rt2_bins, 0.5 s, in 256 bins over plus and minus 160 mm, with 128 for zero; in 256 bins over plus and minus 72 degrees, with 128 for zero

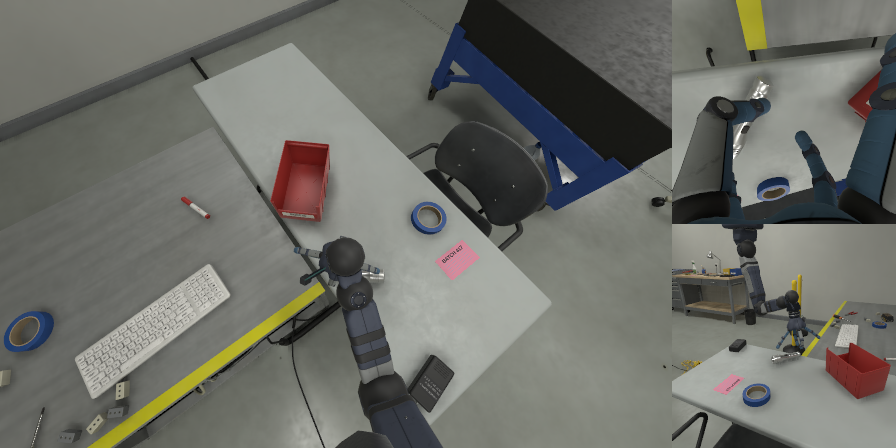R 381 -131 840, 20 -7 -98, 63 -75 18, 48, tips 0 -32 147, 115 0 129, 0 32 147, -115 0 128. Base. Camera 246 -33 1527, 31 -22 -93, -58 -81 0

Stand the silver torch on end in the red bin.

0 115 137 128 129 125 122 174 128 128 128 128 128 128 128 128 128 128 128 128 128 128 128
